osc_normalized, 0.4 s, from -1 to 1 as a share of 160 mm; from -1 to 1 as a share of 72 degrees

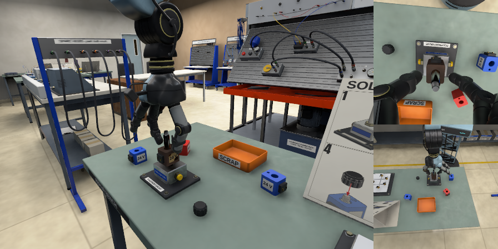R 700 0 920, 0 0 -100, -36 93 0, 53, tips 0 -39 176, 30 124 157, 0 37 178, -30 125 157. Camera 574 -483 1135, 34 88 -33, 93 -37 -4

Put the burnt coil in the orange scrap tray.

[-0.006, 0.003, -0.107, 0.000, 0.000, 0.000, 0.29, 0.000, 0.000, 0.000, 0.000, 0.000, 0.000, 0.000, 0.000, 0.000, 0.000, 0.000, 0.000]
